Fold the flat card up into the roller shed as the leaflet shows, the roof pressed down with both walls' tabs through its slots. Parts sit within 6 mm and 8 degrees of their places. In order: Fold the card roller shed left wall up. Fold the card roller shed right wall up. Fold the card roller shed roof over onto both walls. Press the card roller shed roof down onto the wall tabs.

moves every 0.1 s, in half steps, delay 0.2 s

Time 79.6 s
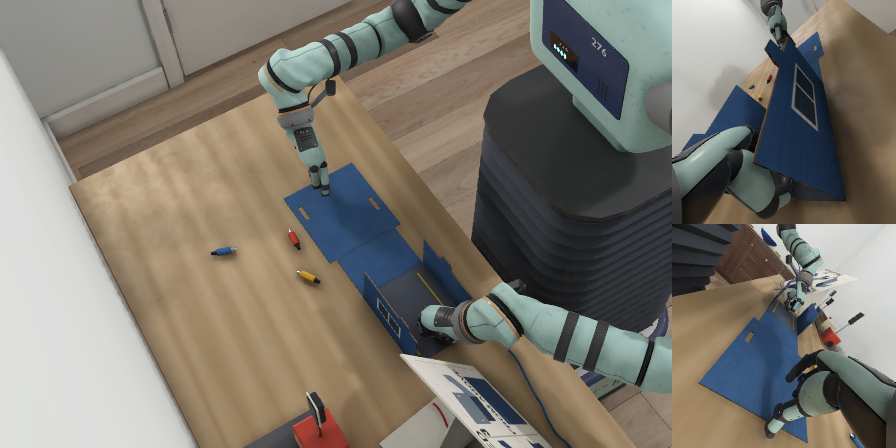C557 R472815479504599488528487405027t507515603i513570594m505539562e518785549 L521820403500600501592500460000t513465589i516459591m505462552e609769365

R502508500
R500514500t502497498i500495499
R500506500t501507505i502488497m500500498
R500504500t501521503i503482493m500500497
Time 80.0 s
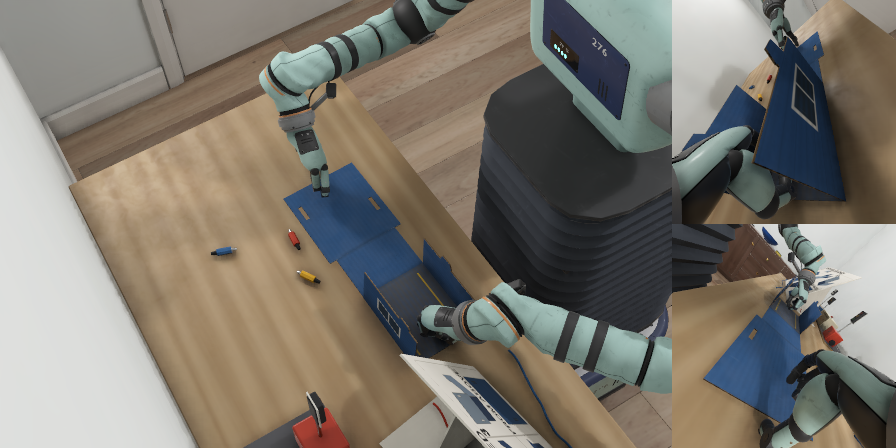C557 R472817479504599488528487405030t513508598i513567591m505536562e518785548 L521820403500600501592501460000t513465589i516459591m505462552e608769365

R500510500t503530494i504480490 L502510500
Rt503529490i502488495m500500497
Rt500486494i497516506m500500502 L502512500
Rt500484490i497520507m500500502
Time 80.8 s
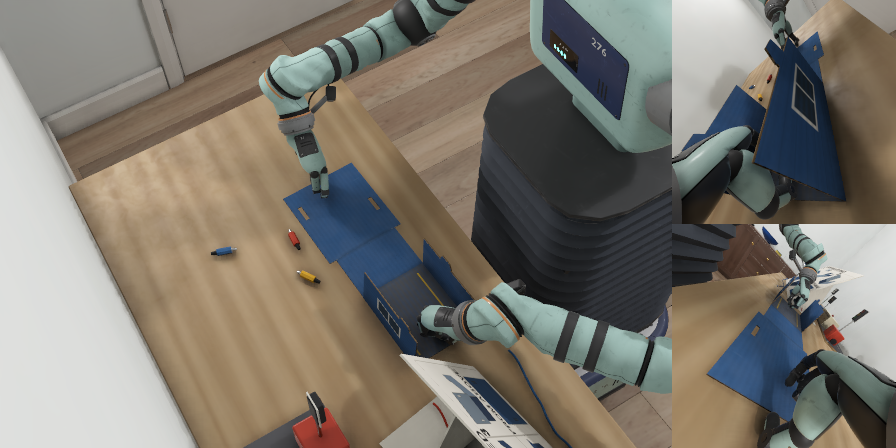C557 R472818479504599488528487405026t514511590i514563590m505536561e519786548 L521820403500600501592501460000t513465589i516459591m505462552e609769365

R502500500
hold
R500500500
R500500500
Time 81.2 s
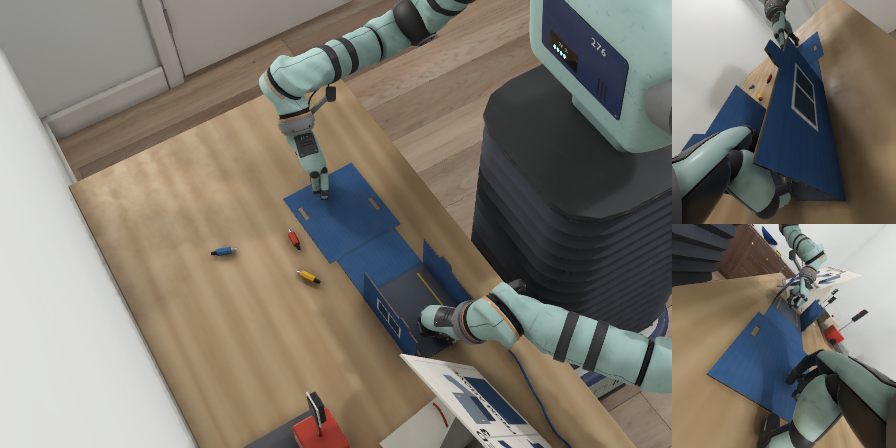C557 R472819479504599488528487405026t514512590i513565592m505536562e519786548 L521820403500600501592500460000t513465589i516459591m505462552e609769365

hold
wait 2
R500500500
hold
R502500500
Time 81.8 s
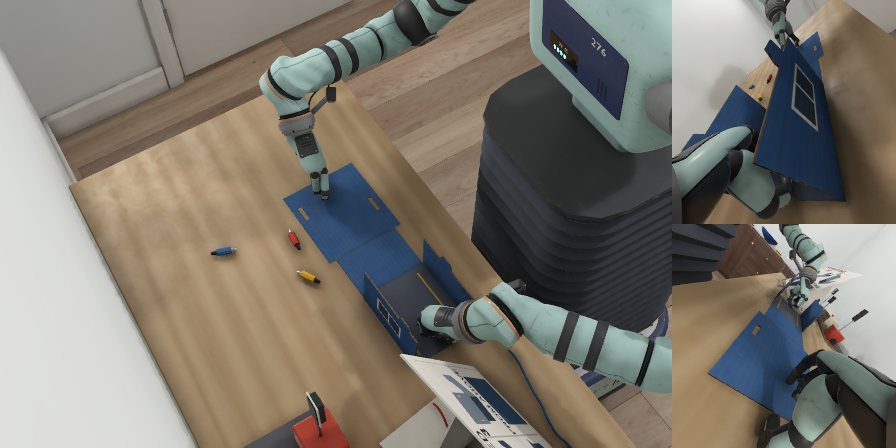C557 R472819479504599488528487405025t513513590i513565592m505536562e519786548 L521820403500600501592500460000t513465589i516459591m505462552e609769365

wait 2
R502500498
R502500496
R502500496t500501500
R504500496
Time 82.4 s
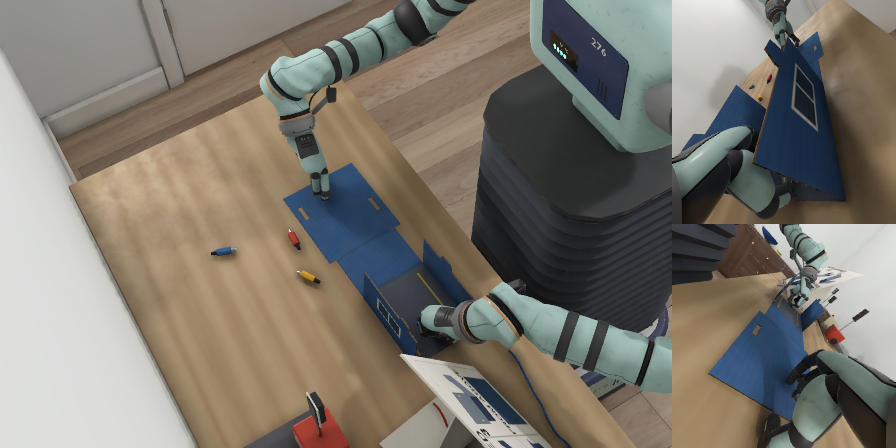C557 R472819479504599488528487405025t513513590i513565592m505536562e519786548 L521820403500600501592500460000t513465589i516459591m505462552e609769365

hold
R502500498
R502500496
R504500496
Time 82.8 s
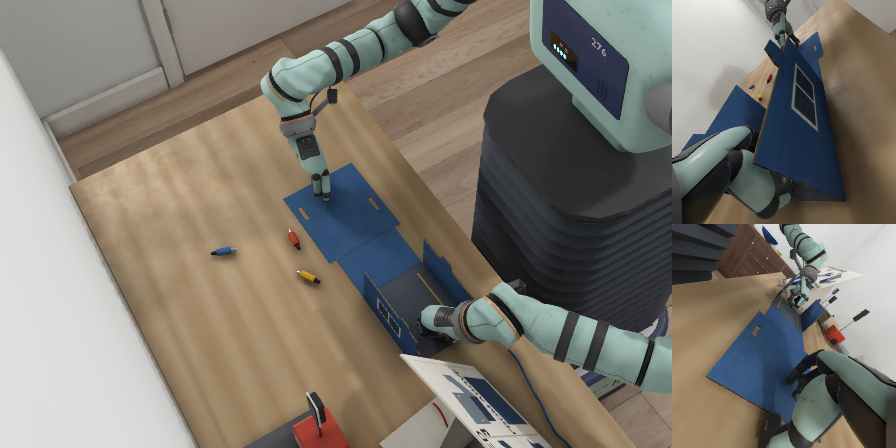C557 R472819478504599488528487405025t513513590i513565592m505536562e519786547 L521820403500600501592500460000t513465589i516459591m505462552e609769365

R504498496
hold
R504500496
hold
hold
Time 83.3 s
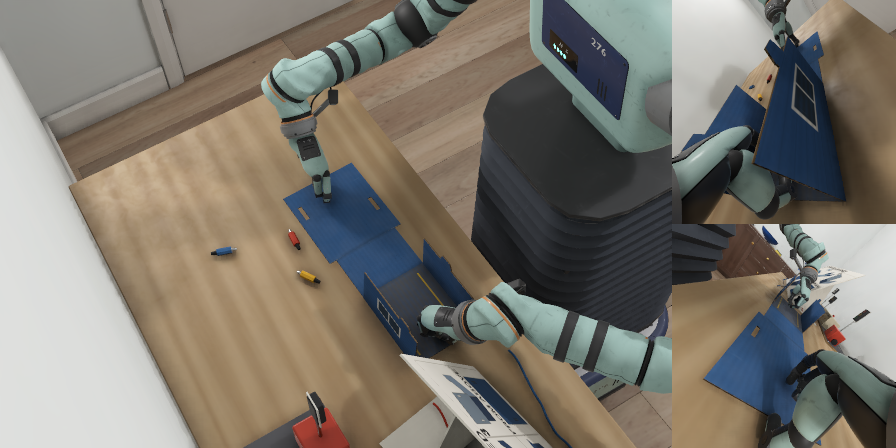C557 R473819477504599488528487405025t512513590i513565592m505536562e519786547 L521820403500600501592500460000t513465589i516459591m505462552e609769365

R502500496
Rt502501500
L502510500
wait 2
R504498496
R504496496
R502496496t502502500
R502494496
R504490496t502503499
R504488496
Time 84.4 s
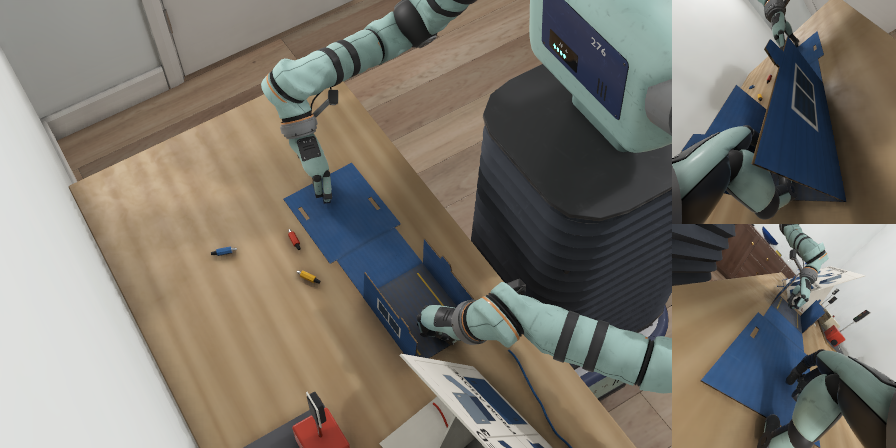C557 R473819477504599488528487405027t513511591i513565592m505536562e519786547 L521820403500600501592500460000t513465589i516459591m505462552e609769365

R502488498t502504498
R502486496
R504482496t502504498
R504482496
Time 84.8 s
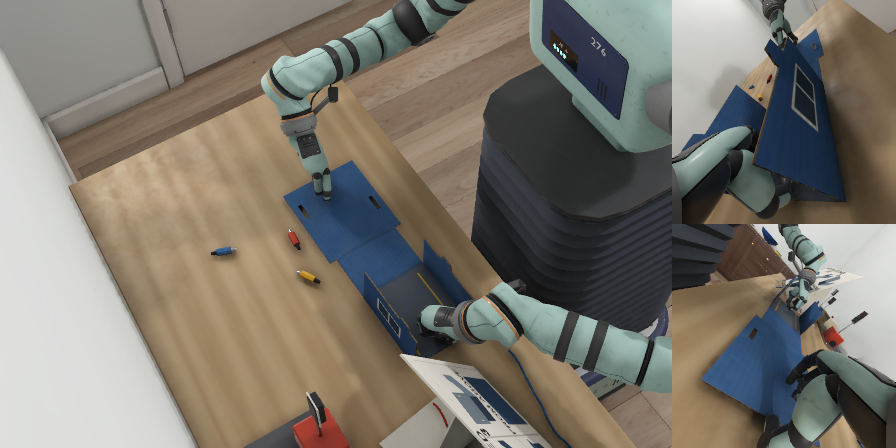C557 R473817477504599488528487405026t514512591i513565592m505536562e518786548 L521820403500600501592500460000t513465589i516459591m505462552e609769365

R504488494500500500500
Rt502503498
hold
hold
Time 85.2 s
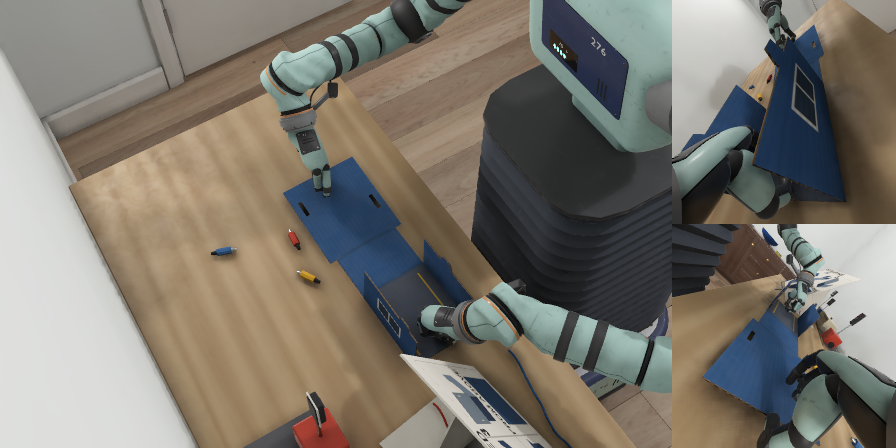C557 R473814477504599488528488405025t514513591i513565592m505536562e517785548 L521820403500600501592500460000t513465589i516459591m505462552e609769365

R504488494
R506478492
R506468490t502503498
R508462488
R510460486t503503498
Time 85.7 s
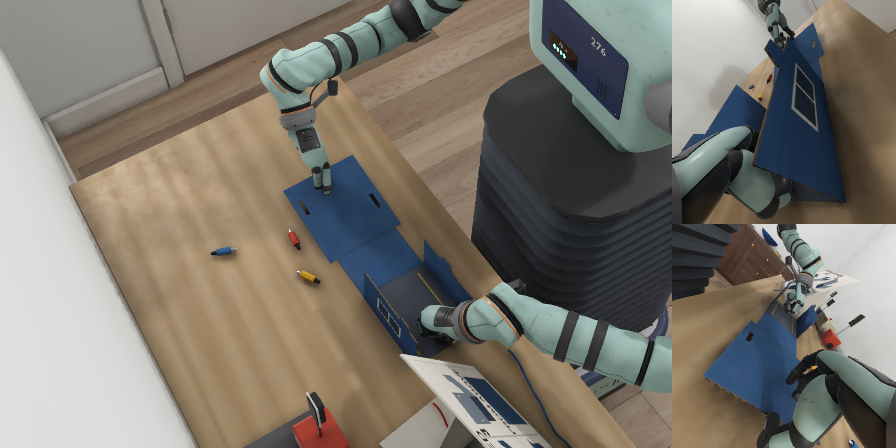C557 R473812477504599488528488405025t514513590i513565592m505536562e516784549 L521820403500600501592500460000t513465589i516459591m505462552e609769365

R512460484e488494496
R514460480t503502499
R514460478t503501499
R516462476
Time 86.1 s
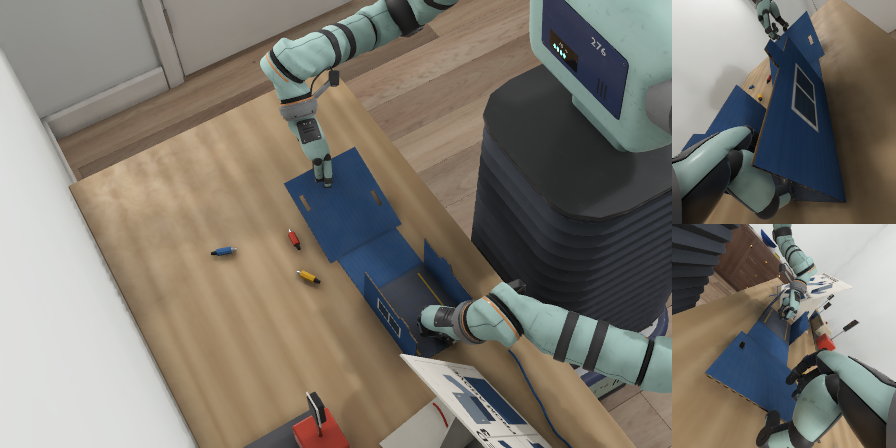C557 R474804475504599489528488405024t515514589i513565592m505536562e513782550 L521820403500600501592500460000t513465589i516459591m505462552e609769365

R516466476t502500500
R512478482
hold
Rt502500500
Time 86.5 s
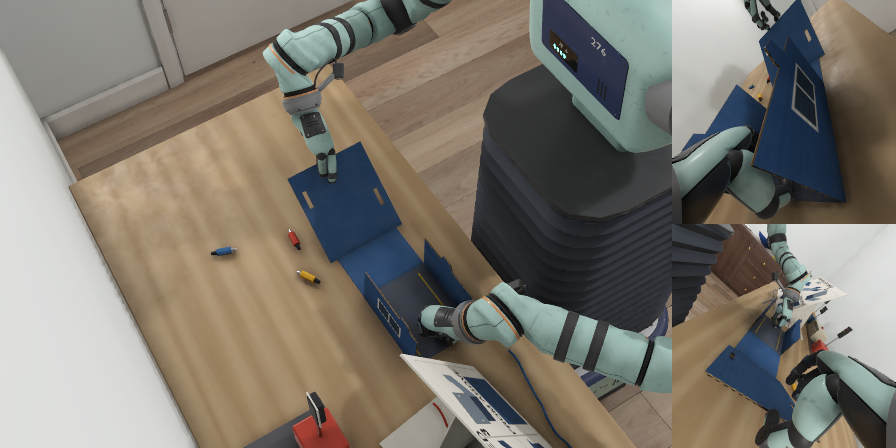C557 R477795471504599489528488405024t516514589i513565592m505536562e510779549 L521820403500600501592500460000t513465589i516459591m505462552e609769365

hold
R504498496t502500500
R508488488
R514476480
R518470472
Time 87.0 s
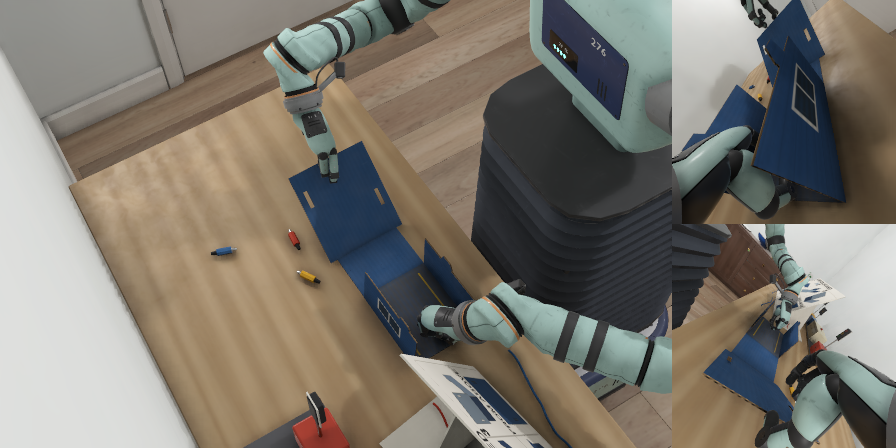C557 R477794470504599489528488405025t516513590i513565592m505536562e509779549 L521820403500600501592500460000t513465589i516459591m505462552e609769365

R521468468e488498478
R523468464t502500500
R523470462
R525474462
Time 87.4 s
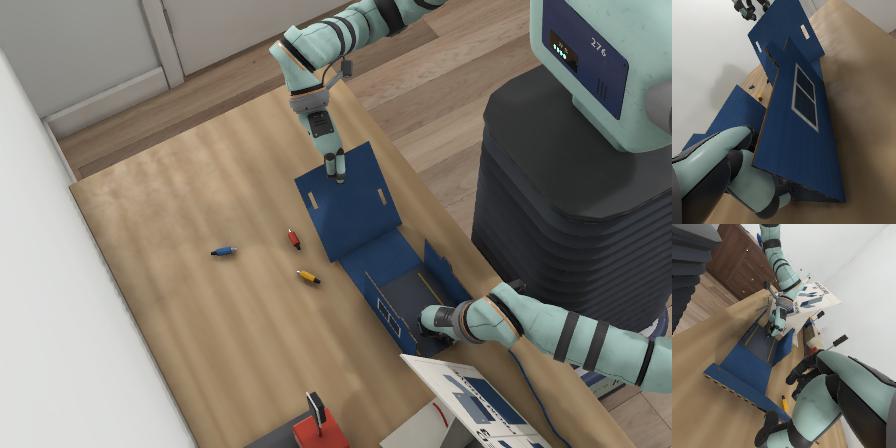C557 R481787464504599489528488405025t516513590i513565592m505536562e506777546 L521820403500600501592500460000t513465589i516459591m505462552e609769365

R523480466t501500500
R520484472
R516490478498500500500
R510494486
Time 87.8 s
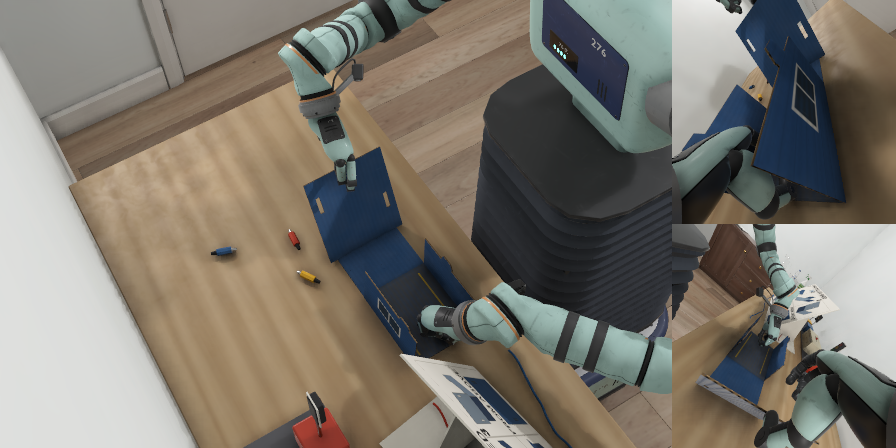C557 R485782457504599489528488405025t516513590i513565592m505536562e502776541 L521820403500600501592500460000t513465589i516459591m505462552e609769365

hold
hold
hold
R494506510e510508502
R486512522t500499500
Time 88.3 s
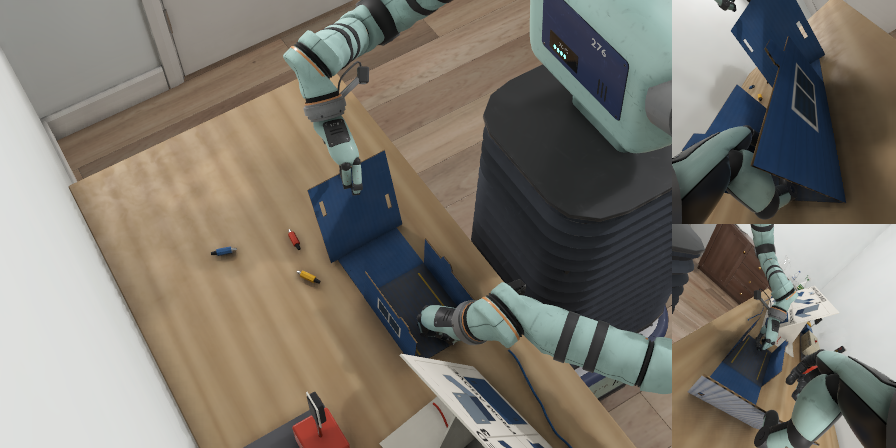C557 R487781454504599488528488405025t516513590i513565592m505536562e502775539 L521820403500600501592500460000t513465589i516459591m505462552e609769365

R481520532
R477526540
R473534542
R475538542
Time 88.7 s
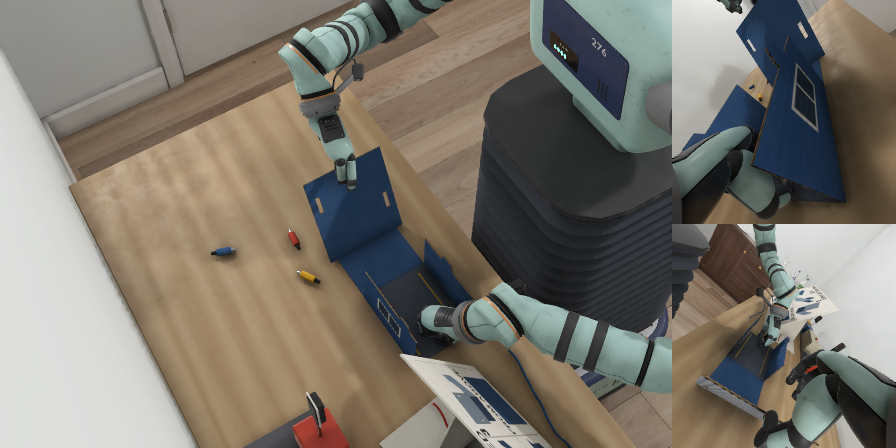C557 R484783459504599488528487405025t516513590i513565592m505536562e503776542 L521820403500600501592500460000t513465589i516459591m505462552e609769365

R479538538e524516518
R481536532
R486528524
R488518518
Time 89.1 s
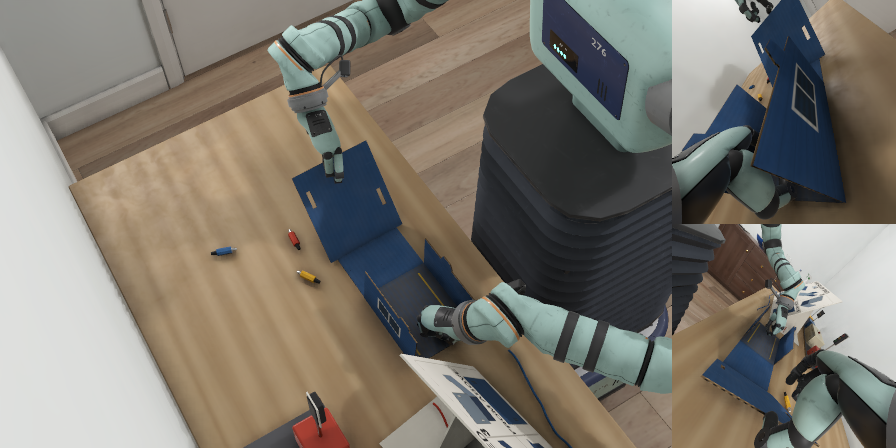C557 R479791468504599488528487405026t516512590i513565592m505536562e508778548 L521820403500600501592500460000t513465589i516459591m505462552e609769365

R490508518t498501501
R488500522t497501501
R484498526t498501500
R481500530t499500500
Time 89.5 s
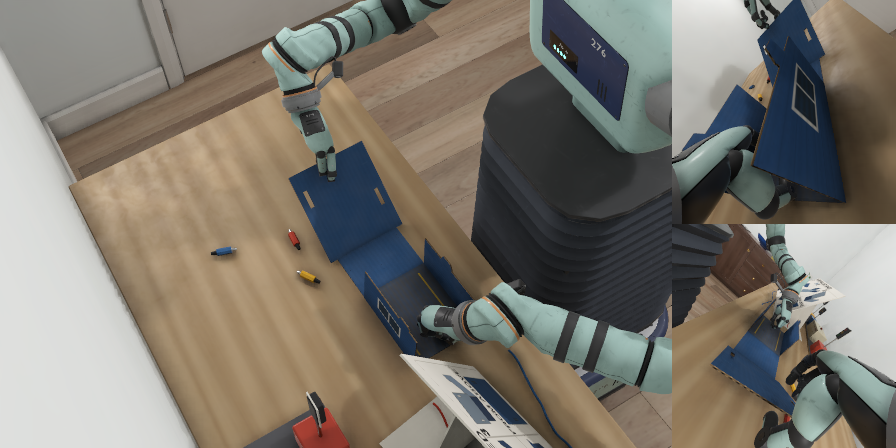C557 R476796472504599488528487405026t516512590i513565592m505536562e510779550 L521820403500600501592500460000t513465589i516459591m505462552e609769365

R481502532
R481504530t499500500e504498510
R488502520
hold
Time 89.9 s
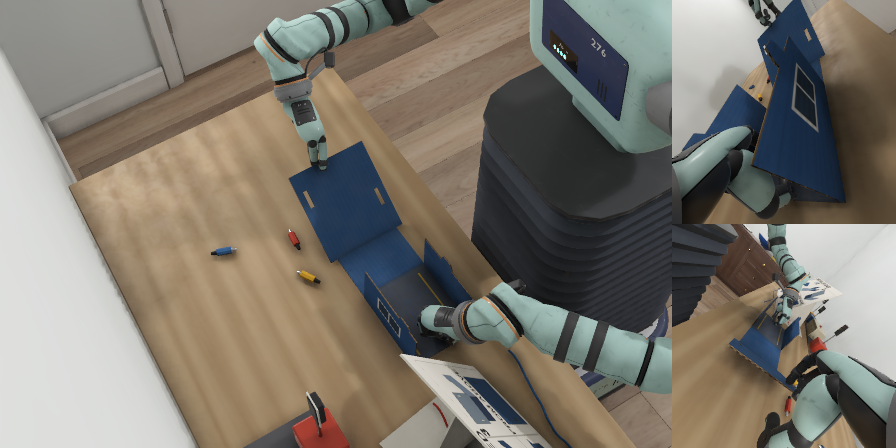C557 R472796479504599488528487405025t514513591i513565592m505536562e510778554 L521820403500600501592500460000t513465589i516459591m505462552e609769365

hold
hold
hold
R496494508
R492490516
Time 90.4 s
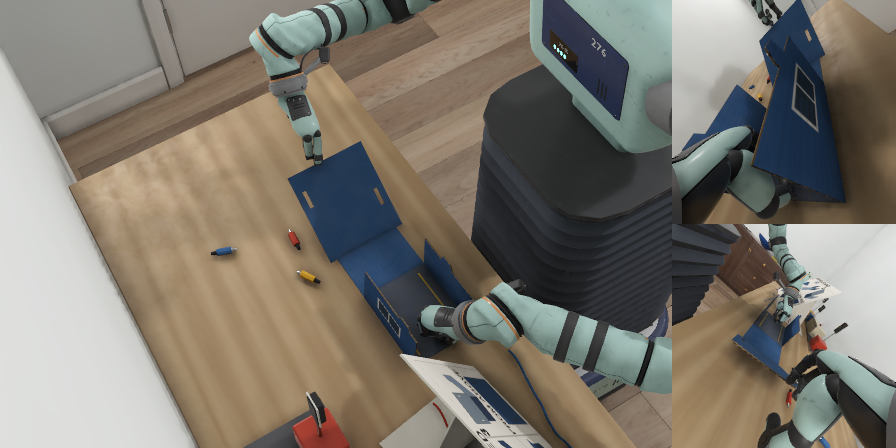C557 R470797481504599488528487405025t513513591i513565592m505536562e510778555 L521820403500600501592500460000t513465589i516459591m505462552e609769365

R490492520
R490494524
R491500530500498500500
R495506532500494500500
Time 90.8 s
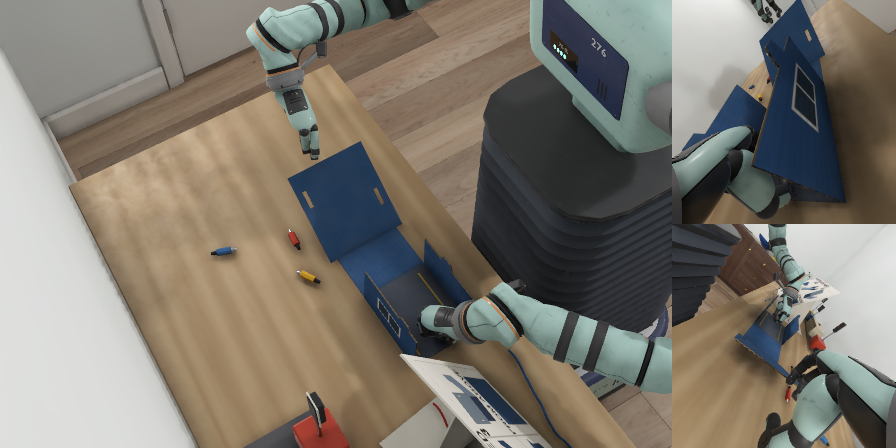C557 R469795484504599488528487405025t513513591i513565592m505536562e510776557 L521820403500600501592500460000t513465589i516459591m505462552e609769365

R495512532500492500500
R495516532500492500500
R493516530502494500500
R490516528502494500500e504502502
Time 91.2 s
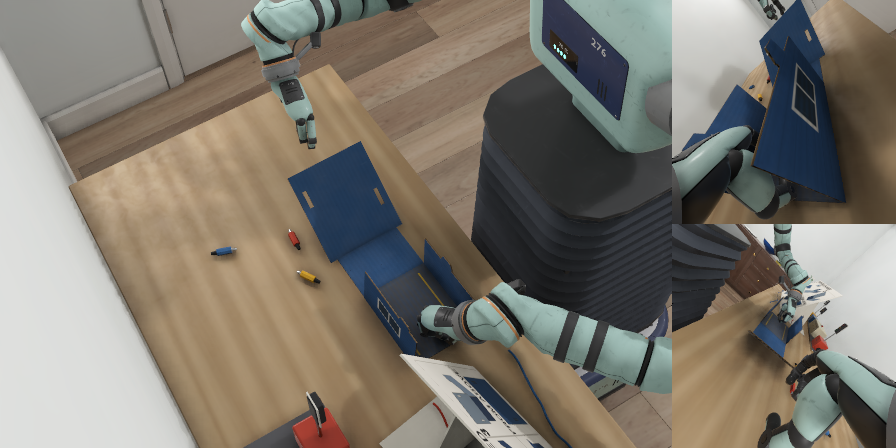C557 R467797491504599488532487406025t513513591i513565592m505536562e511775560 L521820403500600501592500460000t513465589i516459591m505462552e609769365

R490516524500494500500
R492518520500496500500
R492516518502496500500
R494512514
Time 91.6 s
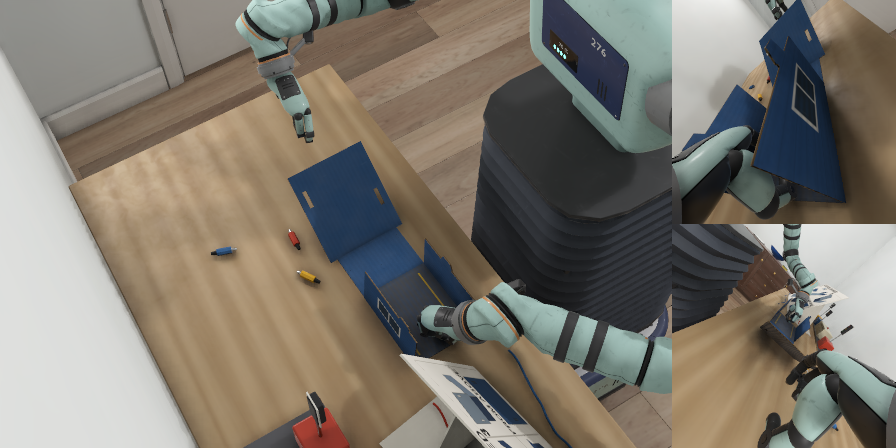C557 R465801497505599488536487408025t513513591i513565592m505536562e511775561 L521820403500600501592500460000t513465589i516459591m505462552e609769365

R498506508500498502500
hold
hold
hold
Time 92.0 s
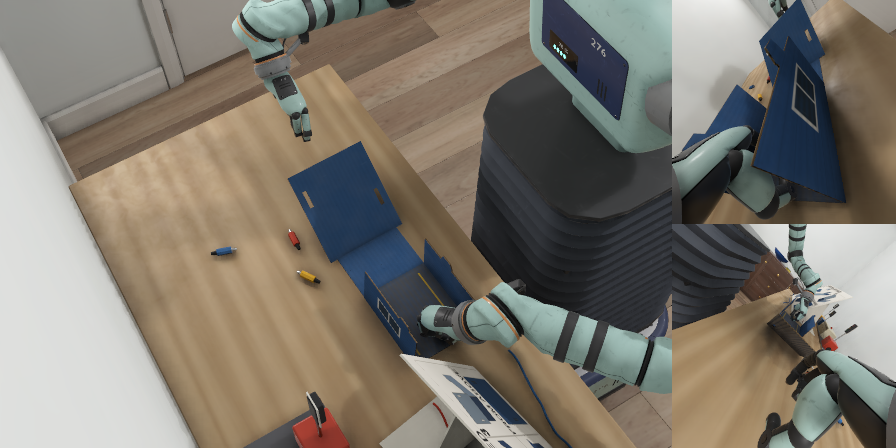C557 R464804500505599488538487408025t513513591i513565592m505536562e512775562 L521820403500600501592500460000t513465589i516459591m505462552e609769365

Rt504501501i500503501m500500501
Rt522513503i500516505m499499512
Rt539530497i502536502m498524538
Rt540547485i505543494m498568537
Rt521555473i507535487m499586512
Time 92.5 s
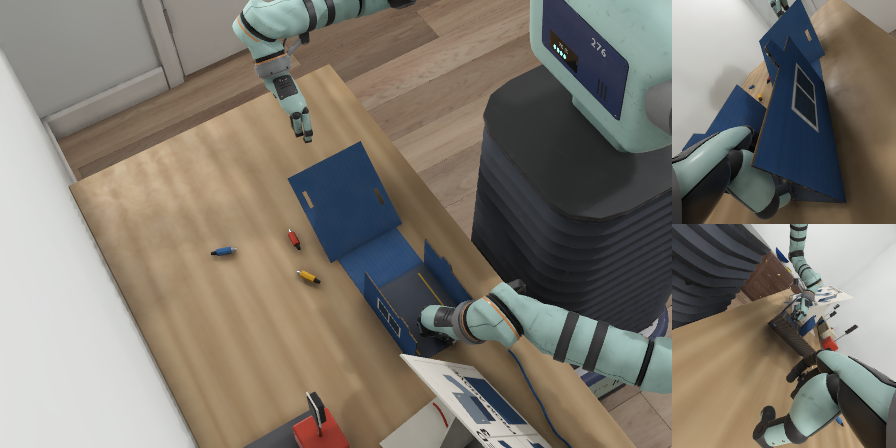C557 R464804500505599488538487409023t526519594i513576596m505535571e512775562 L521820403500600501592500460000t513465589i516459591m505462552e609769365

Rt497548472i507518489m500565489
Rt488530481i505508493
Rt490514491i503504496m501509493
Rt493505498i501503497m500507493
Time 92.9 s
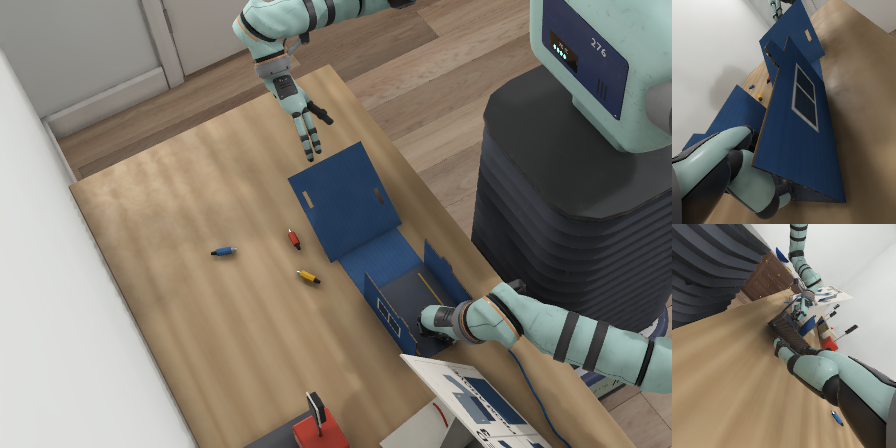C557 R464804500505599488538487409027t557579567i520617585m503620594e512775562 L521820403500600501592500460000t513465589i516459591m505462552e609769365

R502504498t495502501
R504514498t497501501
R506522496
R508524494
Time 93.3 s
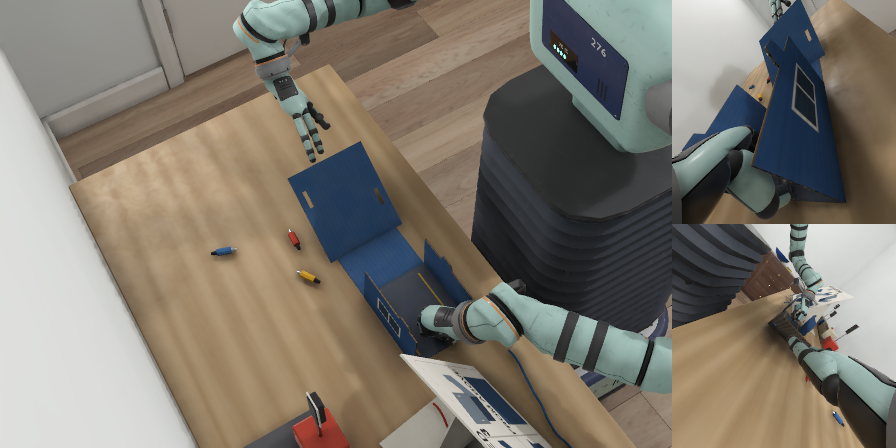C557 R464805500505599488538487409025t547587563i522621581m503628586e512775562 L521820403500600501592500460000t513465589i516459591m505462552e609769365

R508522492
R510520490
R512518486t501500500
R512516482
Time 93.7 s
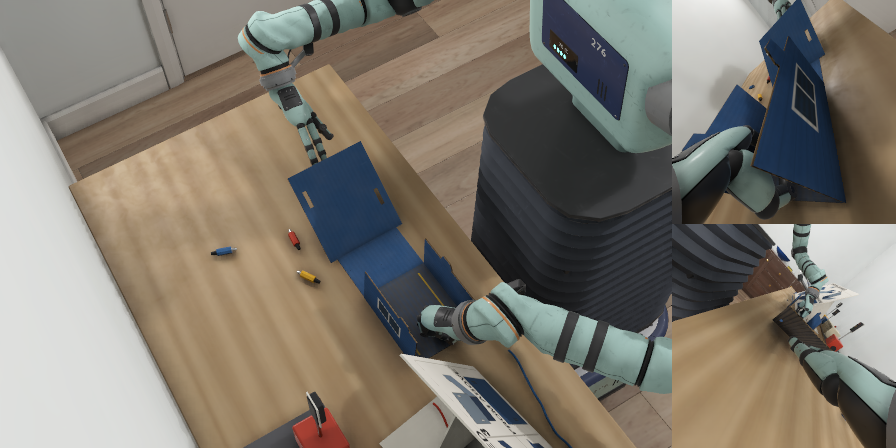C557 R466811499505599488538487409025t547587563i522621581m503629586e514778560 L521820403500600501592500460000t513465589i516459591m505462552e609769365

R514516476
R518514472
R521510468t499500500e512516478
R521508466
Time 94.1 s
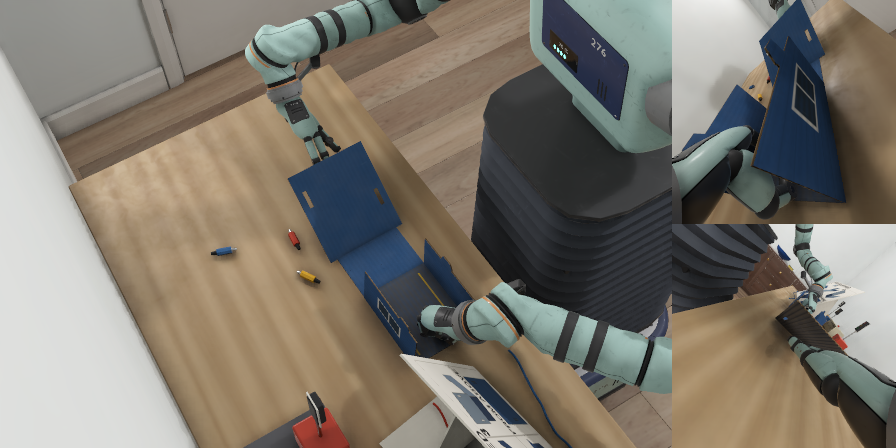C557 R468815494505599488538487409025t548587562i522621581m503629586e516781557 L521820403500600501592500460000t513465589i516459591m505462552e609769365

R521506464t499500500
R523504464t499501500
R523502464t498501500
R521500466500500498500
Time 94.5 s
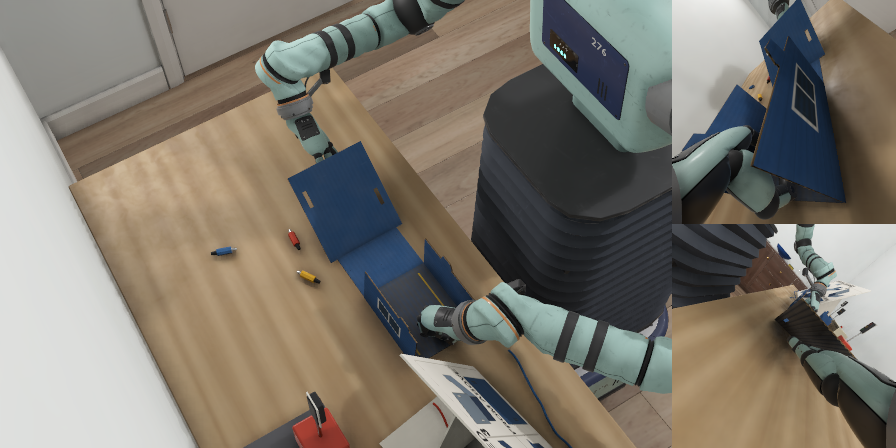C557 R473817487505599488538488409025t548587562i522621581m503629586e518784553 L521820403500600501592500460000t513465589i516459591m505462552e609769365

R519490468t501500500
R518476472t501500500
R516466476e496502492
R514462478
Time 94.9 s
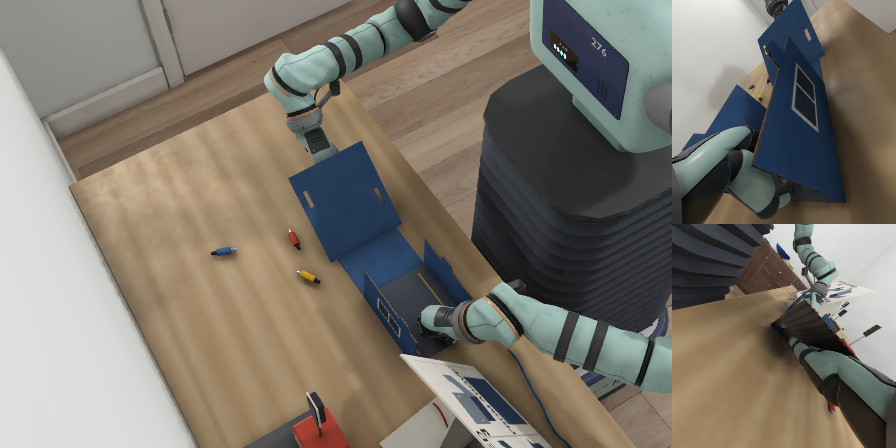C557 R478816479505599489538488408025t547587562i522621581m503629586e519785550 L521820403500600501592500460000t513465589i516459591m505462552e609769365

R512460478502500500500
R510458478502500502500t501500500
R512460480504500502500
R514460478504500502500m500501499
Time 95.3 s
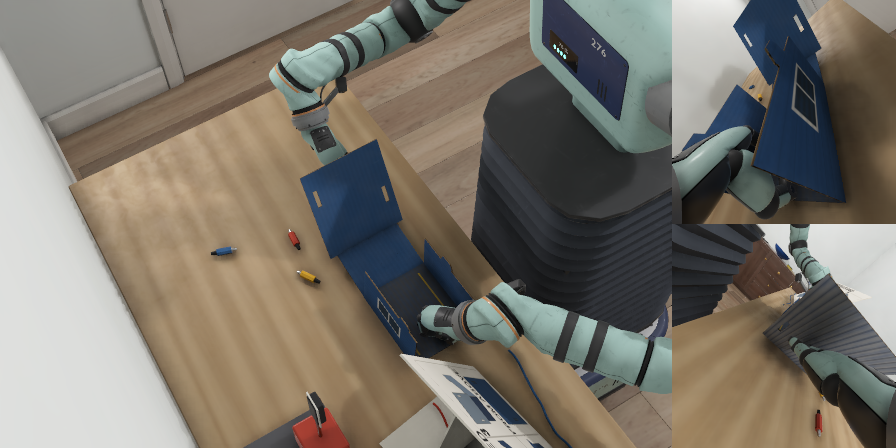C557 R480808474505599490538489408024t547587562i522621581m503628586e517785549 L521820403500600501592500460000t513465589i516459591m505462552e609769365

R514462476504500502500t498501500m501501499
R514464474506500502500e478490484
R516466474508500502500t499500500
R516468472506500502500
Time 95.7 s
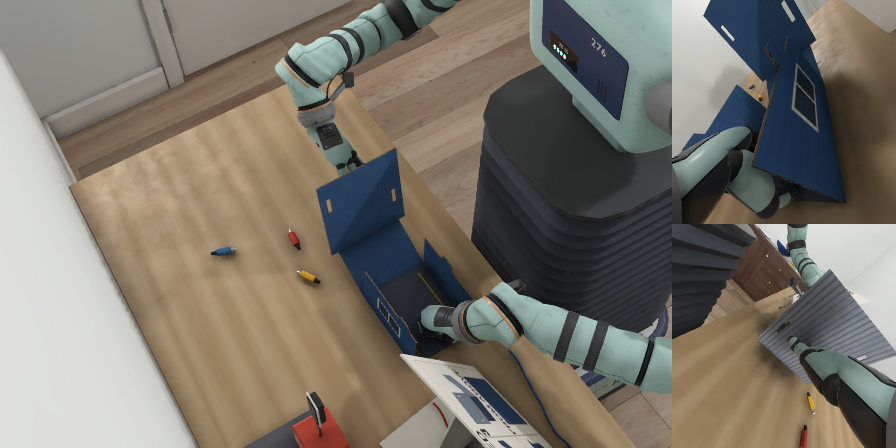C557 R483800470502600494538493408024t547587562i522621581m504628586e512782548 L521820403500600501592500460000t513465589i516459591m505462552e609769365

R517470470506500502500m500501498
R519472470506500502500m500502498
R519474470506500502500
R519476470506500502500
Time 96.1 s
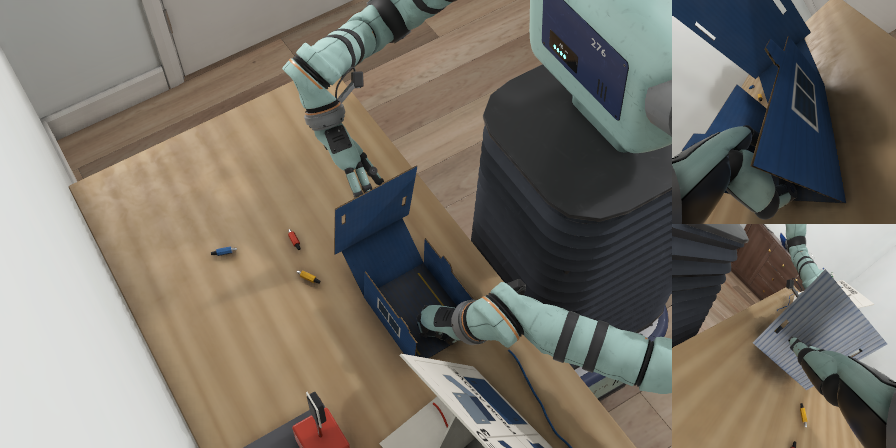C557 R487794463500600499538499408024t546587562i522621581m504628586e507779544 L521820403500600501592500460000t513465589i516459591m505462552e609769365

R521478470506500502500e485490470
R518480472506500502500
R518484472506500502500
R518486472506500502500
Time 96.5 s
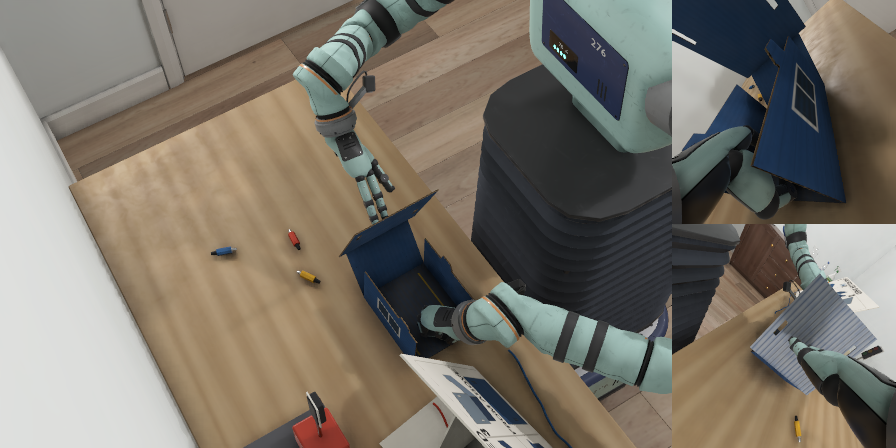C557 R491789457498600504538505408025t546587562i522621581m504630585e502776538 L521820403500600501592500460000t513465589i516459591m505462552e609769365

R516488472506498502500
R516490472506498502500m499500500
R516492474506500502500
R514492476506500504500e495494468
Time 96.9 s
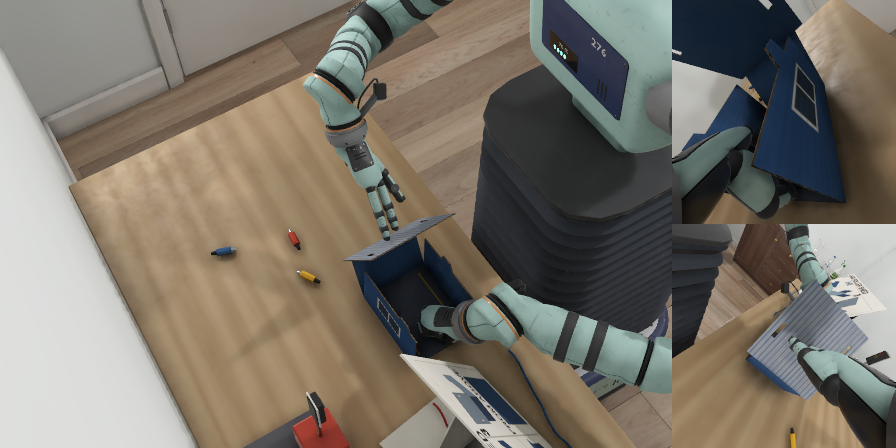C557 R494786451496599510538510408025t546587562i522621581m504630585e498772531 L521820403500600501592500460000t513465589i516459591m505462552e609769365

R514494478506500504500m500499500
R514496480504500502500
R508496486504500502500m501500499
R504498494502500500500m501500499
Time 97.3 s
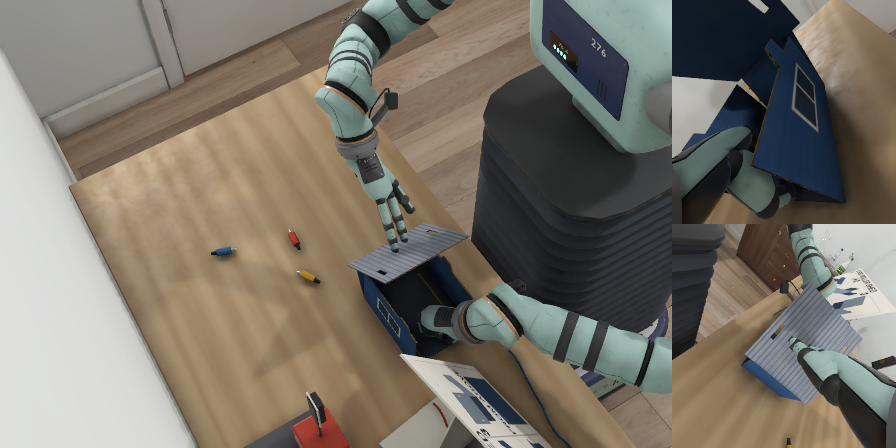C557 R498785446494599514538516409025t546587562i522621581m503629585e496770525 L521820403500600501592500460000t513465589i516459591m505462552e609769365

R502498498
hold
hold
R502498498
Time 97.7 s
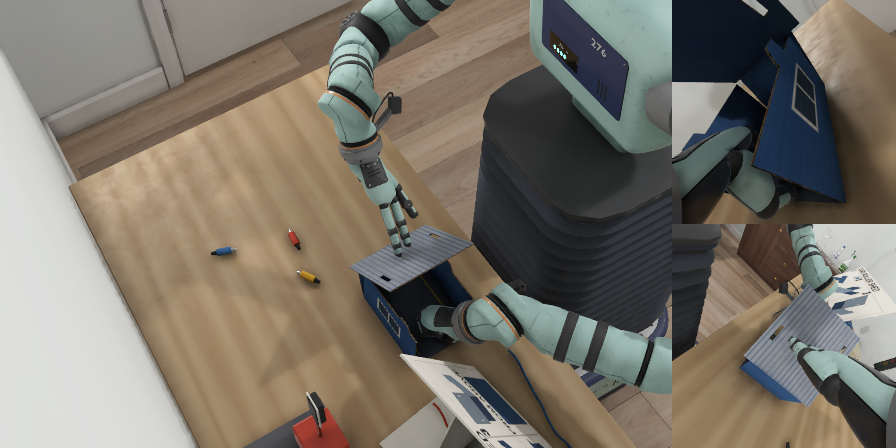C557 R498785444494599516538517409024t546587562i522621581m504628585e496770523 L521820403500600501592500460000t513465589i516459591m505462552e609769365

R504496494
R506496490m500500501
R508498488
R508498488
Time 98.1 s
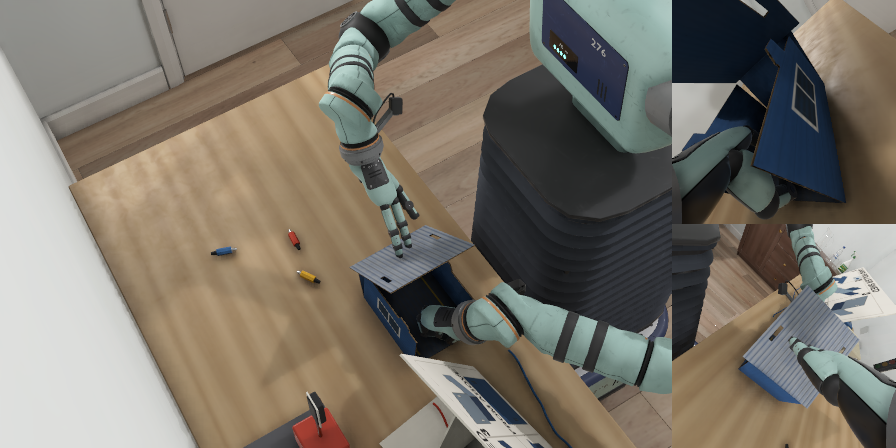C557 R499785444494599516538517409024t546587562i522621581m504628585e496769522 L521820403500600501592500460000t513465589i516459591m505462552e609769365

R508498490m500499501
R506498492m500500501
R504498492
R504498494m500501499
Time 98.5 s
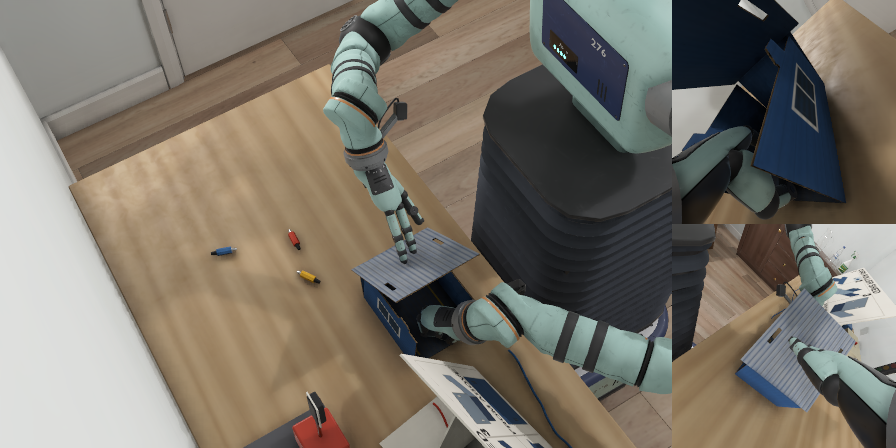C557 R501785441494599516538517409024t546587562i522621581m504628586e496769519 L521820403500600501592500460000t513465589i516459591m505462552e609769365

R504498496m501500500
hold
R500498500m500501498
Rm500502498
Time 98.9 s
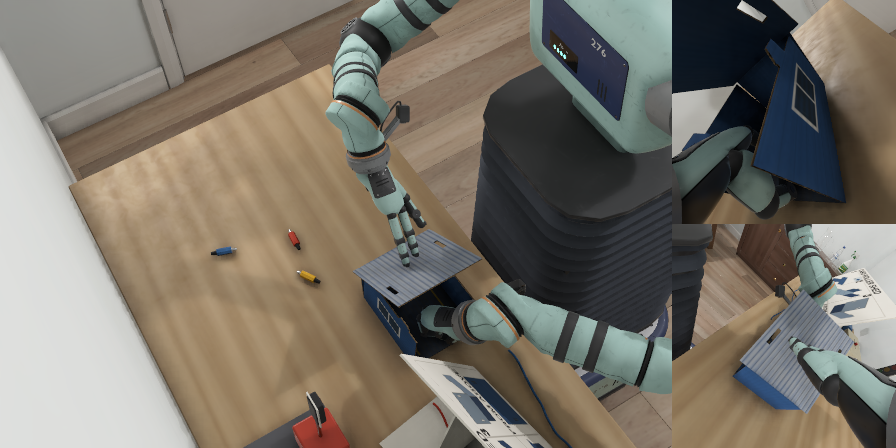C557 R501785439494599516538517409024t546587562i522621581m504628586e496769518 L521820403500600501592500460000t513465589i516459591m505462552e609769365

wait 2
Rm500499501
Rm500498502
Rm500498501 L504504500
Rm500500499 L504496500496500498500
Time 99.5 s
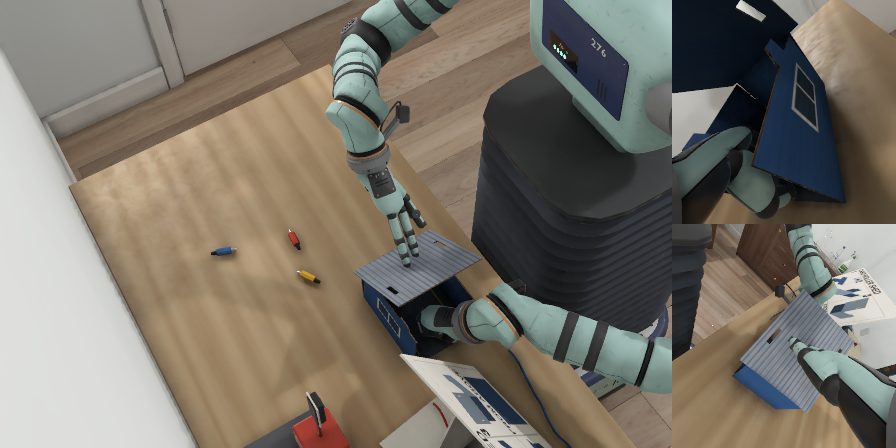C557 R501785439494599516538517409025t546587562i522621581m504630585e496769518 L521820403500600501592500460000t513465589i516459591m505462552e609769365

L508488496
Rm499500500 L512482494
L520482492t505481486i504518484
L528484488m500500501
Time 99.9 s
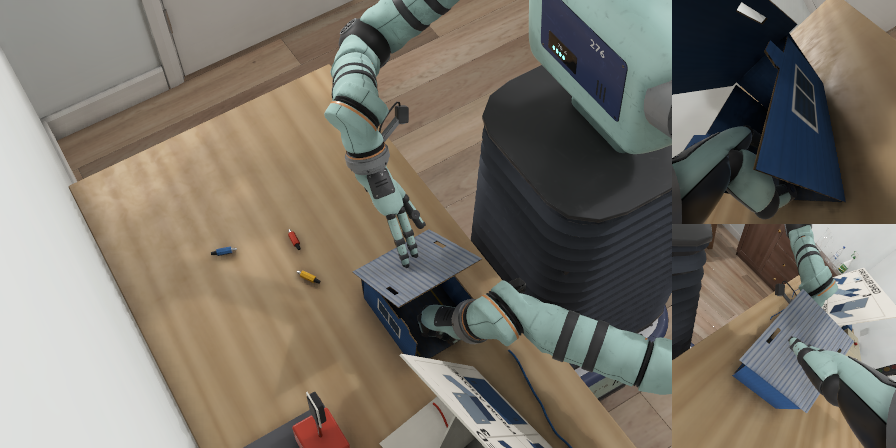C557 R501785439494599516538517409025t546587562i522621581m504629585e496769518 L521819402501600500592499460000t513465590i516459591m505462552e609768364

L530486487i504517485
L530486487t505482487
Rm501499501 L532484489
L532480489
